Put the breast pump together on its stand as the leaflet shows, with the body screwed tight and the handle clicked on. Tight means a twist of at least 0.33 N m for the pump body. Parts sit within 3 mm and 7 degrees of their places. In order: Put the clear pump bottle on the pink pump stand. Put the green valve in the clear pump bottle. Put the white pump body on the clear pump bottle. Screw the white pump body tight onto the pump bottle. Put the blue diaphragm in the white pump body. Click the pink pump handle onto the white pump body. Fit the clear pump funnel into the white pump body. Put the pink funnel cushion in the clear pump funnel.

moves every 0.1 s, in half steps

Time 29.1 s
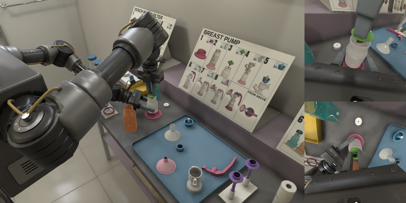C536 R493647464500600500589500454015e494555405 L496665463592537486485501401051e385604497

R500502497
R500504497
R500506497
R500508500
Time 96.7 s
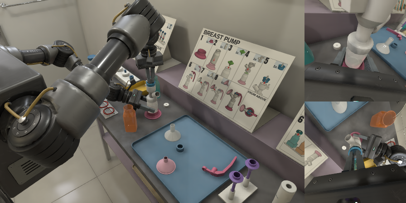C536 R492630464500600500405500470008e492544403 L496665463592537486484500401051e385604497

hold
R500502497
R500504497
R500510500
R499512502
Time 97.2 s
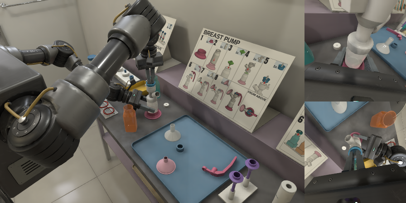C536 R492631463500600500405500470008e493544403 L496665463592537486484501401051e385604497

R500514500
R498512499
R500512497
R498512499
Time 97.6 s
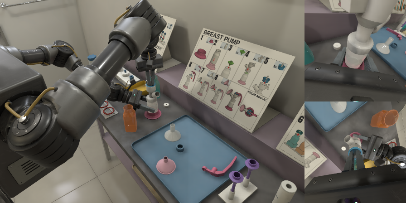C536 R492633463500600500405500470008e493546403 L496665463592537486484500401051e385604497

R500514500
hold
R500516500
hold
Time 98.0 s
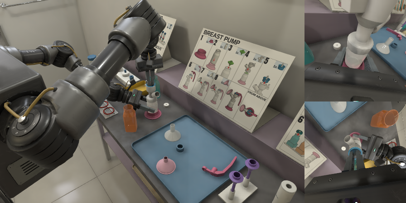C536 R492633463500600500405500470008e493546403 L496665463592537486484500401051e385604497

hold
R502512501500500500509
R502510501
R502508501
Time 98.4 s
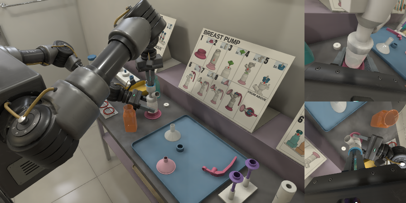C536 R492633463501600500405501470008e493546403 L496665463592537486484500401051e385604497

R502506501
hold
hold
R500504500
R500502500
R500500500
hold
R500498500
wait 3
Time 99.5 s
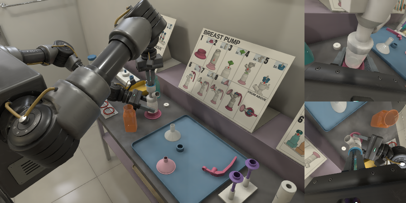C536 R492633463500600500405500470009e493546403 L496665463592537486484500401051e385604497

R500500500500500500517 L500498500500500500521
hold
hold
L500500500
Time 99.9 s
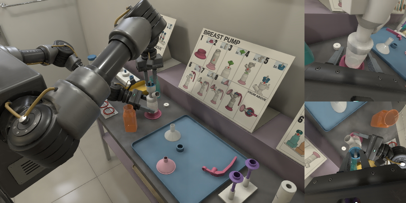C536 R492633464500600500405500470026e493546403 L496665463592537486484500401072e385604497

hold
hold
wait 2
R500482500
R500466497e494472492
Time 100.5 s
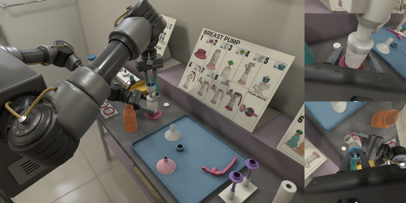C536 R492632463500600500405500470026e493545403 L496665463592537486484500401072e385604497

R509456486504506498500
R519464471507512498500
R536474454511520496500
R547486443514526496500 L501498498
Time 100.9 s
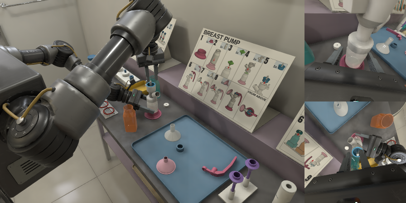C536 R495625459502600504403503477026e499539396 L496665463592537486484500401072e385604497

R554494433516530493500 L492494501
R555498428518532494503e580488410 L479488503
R553500427518532494500 L462480505e472478518
R553500427516532493500 L451472506
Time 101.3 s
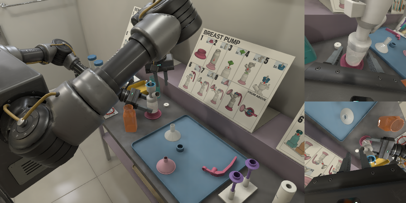C536 R504624447508599513400508495026e514537379 L494664463592538486484500401072e382602499

R553502427516532493500 L450464507
R556502427516532493500 L452458507500502500500
R556502427518532494500 L464450506500504503500
R554502425518532491500 L471442504
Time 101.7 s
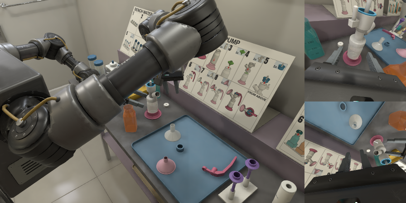C536 R516624431518596523403513521029e525538362 L483655465591538485484500401072e374595504

R553508427518532491500e535508420 L481436505500506503500
R553514430516532493500e530510423 L485434506500506503500
R554520435518530494500e527516426 L488434508502506504500
R558526436516532493500e529526428 L488434508501506506500
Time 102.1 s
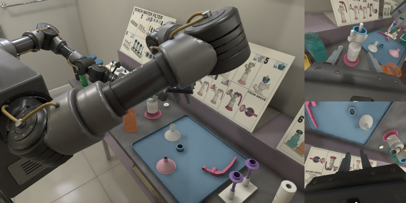C536 R526627418528591530411514543029e531540346 L480643466590540482480501402072e369584507

R560532438516532493500e526536438 L487432510501506506500
R558536439516532493500e523540441 L487432510499508504500
R555538437518532491500e521540437 L488436514500508503500
R552536434518532491500e518544437 L489444519500510503496
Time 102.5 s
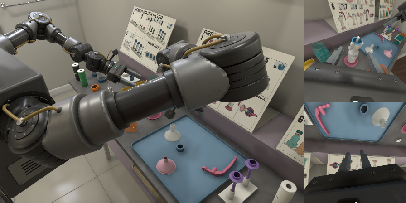C536 R537633406539586533423512562029e535547334 L477630468588542478476500403072e365572508

R552536434519532493500 L491454529502514504500
R552536434518532494500e515560429 L492466540502518504495
R555536434518532491500 L495476553500520503500
R555536437516530493500 L496482561500522503496
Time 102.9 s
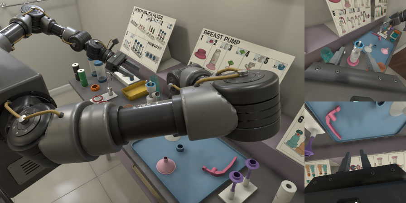C536 R548640392551580533439507579029e538558320 L476622476584545469465500406063e361565508

R551542441516528493500 L496484567502524501500
R548550446514524493500 L495486569502524501495
R541564454509518495500 L496490564502524501500
R536572463507512498500 L497490563500524503497
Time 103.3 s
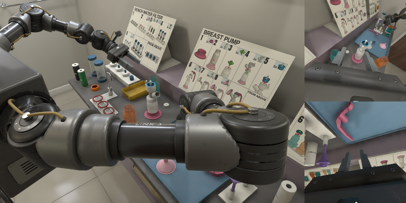C536 R557650382559574531453502588029e538568308 L475620489578546456451501413054e361564508

R526572472 L497492557500522503500
R518564481 L496492549500518503500
R510550488 L495494535500512500500
R506534492 L496494523500508500500
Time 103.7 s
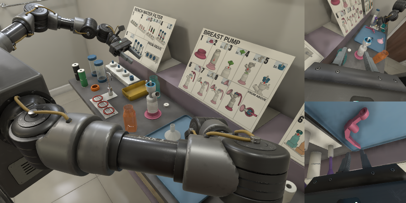C536 R561663377560574530455500589029e536577302 L475618498571547447440500420051e366564507

R503518497 L498496512500504500500
hold
L500500500
hold
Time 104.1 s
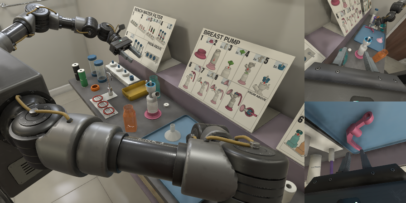C536 R562665377560574530455500589029e536578302 L475618500570547446439500421051e367564507

hold
hold
R500506500
R500514500
R502522501
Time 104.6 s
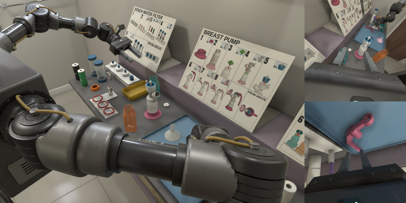C536 R562667377560574530455500589029e536579302 L475618500570547446439500421051e367564507

R504528501
R504528501
R503526500
R502518501
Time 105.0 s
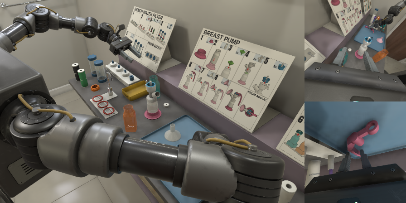C536 R563672377560574530455500589029e536582303 L475618500570547446439500421051e367564507

R500514500
R500508500
hold
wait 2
R500498500500500500471
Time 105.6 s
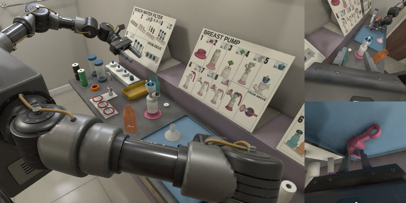C536 R563674377560574530455500589029e536583303 L475618500570547446439500421051e367564507

hold
hold
hold
hold
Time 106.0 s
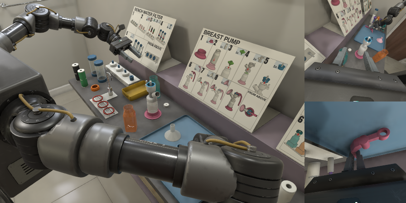C536 R563674377560574530455500589008e536583303 L475618500570547446439500421051e367564507

hold
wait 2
R500486500
R499468502
R496448505
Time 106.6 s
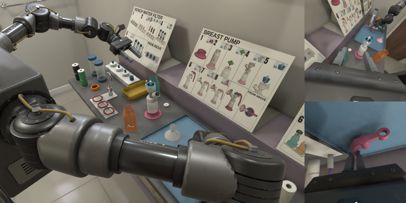C536 R563670377560574531455500589008e536581303 L475618500570547446439500421051e367564507

R491436508
R487424513
R482418516498500499500
R477418518
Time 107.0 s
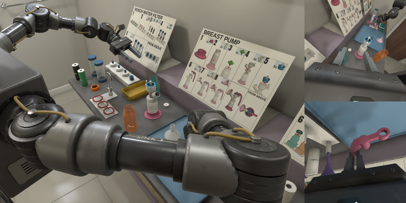C536 R560655380560574531454500589008e537576303 L475618500570547446439500421051e367564507

R476418519497498497500e509452539
R473428519493492496500e507452542
R469440521488484493500e504450545
R463454519485478490500
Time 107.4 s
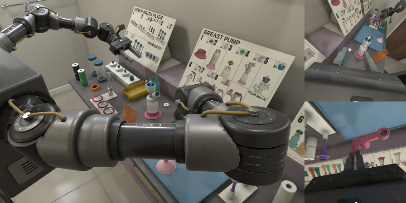C536 R555643383560573531450504586008e538567309 L475618500570547446439500421051e367564507

R461460519481472489500
R458466522479470488500e501458552
R457466524477468486500e496442564
R455470525477468486500e491434570
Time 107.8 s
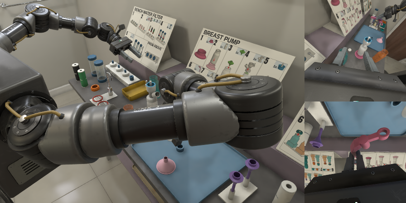C536 R547636387560573534435520573008e538558319 L475618500570547446439500421051e367564507

R455470525477468486500e484432575
R454474524477468486500e480432574
R455476523477468486500e474436578
R455476523479468485500e474442572
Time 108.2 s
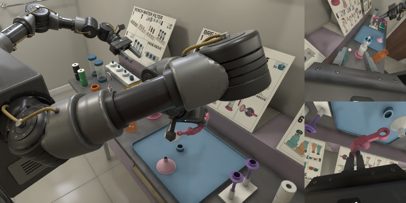C536 R538630393559572536422538550008e534545334 L475618500570547446439500421051e367564507

R457474524480468486500e466440568
R455476525480468486500e461440569
R456478528479468485500
R454480530479468485500e454452574
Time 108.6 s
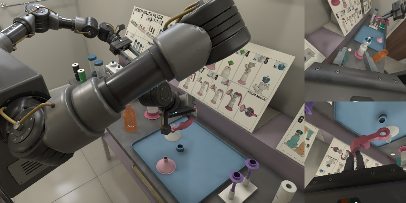C536 R529626398558572539418551527008e528534347 L475618500570547446439500421051e367564507

R455482533479468485500e419416588
R456482534479468485500e392396592
R456480534479470485500e392410579
R456480534479470485500e417444556
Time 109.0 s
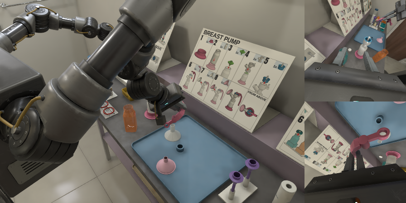C536 R521622405557572540421562502008e510518365 L474618500570547446439500421051e367564507

R460482532479468485500e434464544
R464486530480468483500e458480535
R465488533482468485500e476498529
R462492536482468485500e491512524
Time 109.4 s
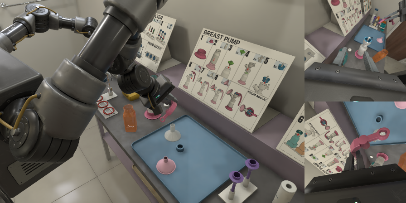C536 R514619411556571543431568477008e501514372 L475618500570547446439500421051e367564507

R462490539480468483500e494516523
R462492539481468482500e494518526
R465494536481470482500e484512531
R465496536481470482500
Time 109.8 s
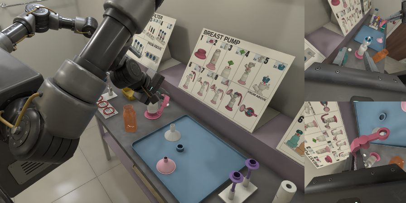C536 R507618418555571545446571454008e499516377 L475618500570547446439500421051e367564507

R464496540481468482500
R465496541481468482500
R465496541481470482500
R465496541481470482500
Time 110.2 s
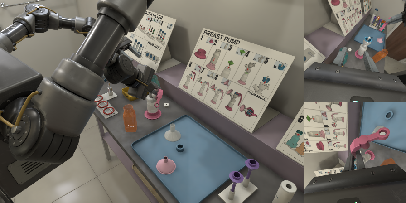C536 R500617426554570547467569436008e494517383 L475618500570547446439500421051e367564507

R467496543481468482500
R469498544483468480500
R471500544483470480500
R471502544483470480500
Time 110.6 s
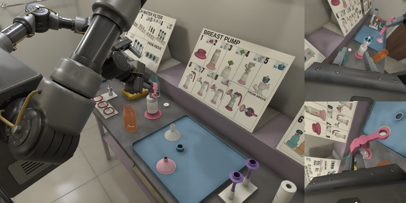C536 R494617435553569549490562423008e489518388 L475618500570547446439500421051e367564507

R471504544483470480500e478508523
R471506544483468480500e475508524
R472506547483468480500
R473506548483470480500
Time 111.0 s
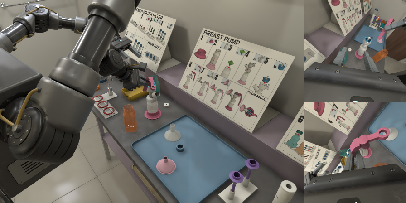C536 R489618444551569551515552416008e484520393 L475618500570547446439500421051e367564507

R476506548483470480500
R476506548483470480500
R476508548483470480500
R475508552484470479500
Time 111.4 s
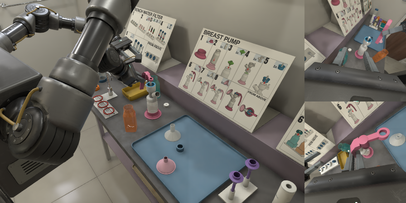C536 R485620454550568553538538415008e481523397 L475618500570547446439500421051e367564507

R474508554485472480500e485526524
R471510559486476483500e490538528
R469514565489480485500e487542531
R469520568492482488500e485546534
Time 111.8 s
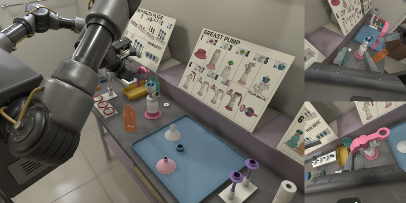C536 R479622466549568554554525420008e478529403 L475618500570547446439500421051e367564507

R475526568495486491500e483548533
R488538555497490495500e504562529
R504550542498494496500e519570524
R518558523e534572515
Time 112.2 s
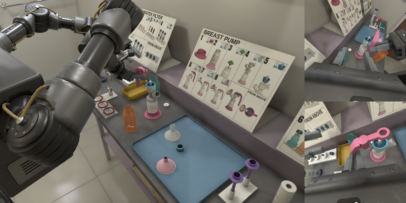C536 R477630476549568555560520423008e478541409 L474618500570547446439500421051e367564507

R527558512e536570509
R522546505
R513530503
R504514501
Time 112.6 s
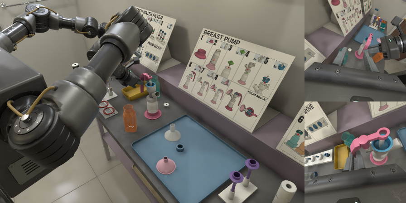C536 R481638478549567556560520423008e483551410 L475618500570547446439500421051e367564507

hold
hold
hold
R501502498
R501502498
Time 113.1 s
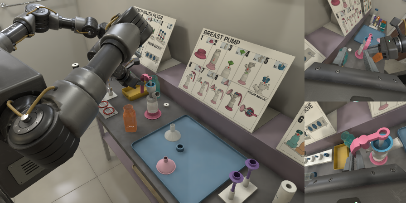C536 R481639477549567556560520423008e483552410 L475618500570547446439500421051e367564507

R501504498
R500504497
hold
hold
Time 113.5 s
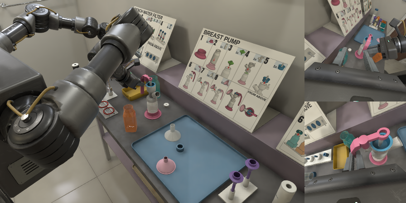C536 R481640477549567556560520423008e484553410 L475618500570547446439500421051e367564507

hold
R500500500
R500502500
R500504500
R500506500
R498506499
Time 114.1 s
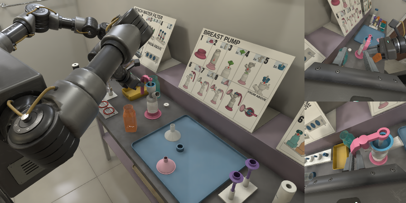C536 R481641477549567556560520423008e483553411 L475618500570547446439500421051e367564507

R498506499
R500508497
R501508498
R501508498
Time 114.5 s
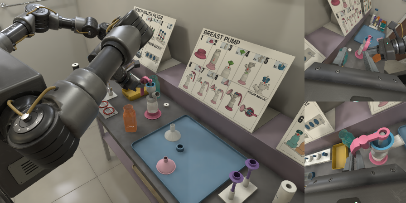C536 R481642477549567556560520423008e483554411 L475618500570547446439500421051e367564507

hold
R500504500
Re510510498
hold
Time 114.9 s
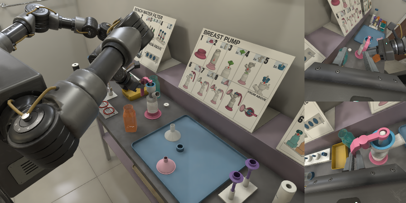C536 R481643477549567556560520423008e484555411 L474618500570547446439500421051e367564507

hold
hold
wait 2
R498502499
R498504499
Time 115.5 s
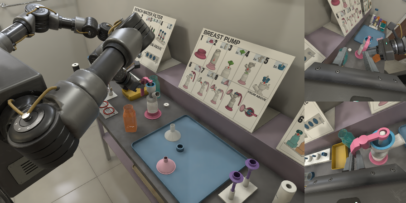C536 R481643477549567556560520423008e485556411 L475618500570547446439500421051e367564507

R498506499
R500506500
R500508500
R500508500
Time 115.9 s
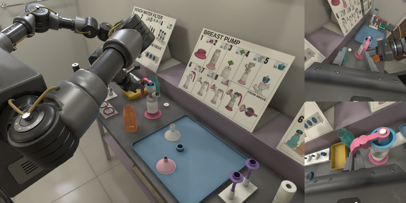C536 R481644477549567556560520423008e484557411 L475618500570547446439500421051e367564507

R498506499
R498506499
R500508500
R501508498
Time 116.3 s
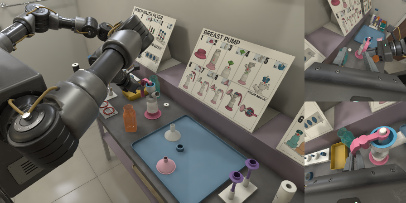C536 R481645477549566556561520423008e484558412 L475618500570547446439500421051e367564507

hold
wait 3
R501506498
R501504498
R501502498
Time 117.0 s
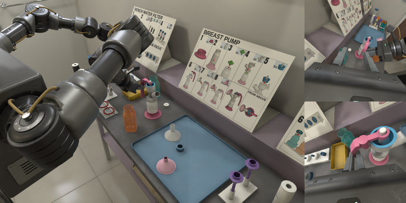C536 R481645477549566556561520423008e484558412 L474618500570547446439500421051e367564507

R501500498
R500498497
R500496497
R498494499
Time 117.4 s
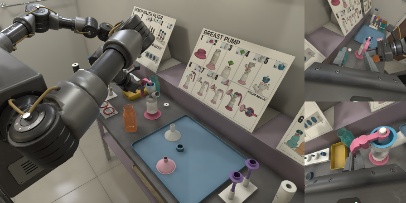C536 R481645477549567556560520423008e484558411 L475618500570547446439500421051e367564507

R500494500
hold
R500496500
hold
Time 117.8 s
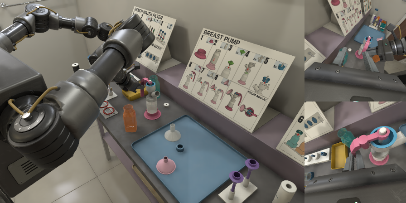C536 R481644477549567556560520423008e484557411 L475618500570547446439500421051e367564507

R500498500
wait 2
R500502500
R498504499
R498504499
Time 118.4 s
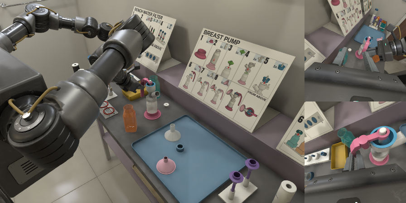C536 R481644477549567556560520423008e484558411 L475618500570547446439500421051e367564507

R501504498
R501502498
R501502498500500500514
hold
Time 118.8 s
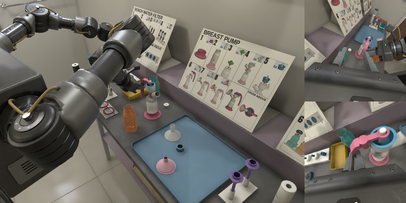C536 R481645477549567556560520423016e484558411 L475618500570547446439500421051e367564507

hold
hold
hold
hold
R491488492
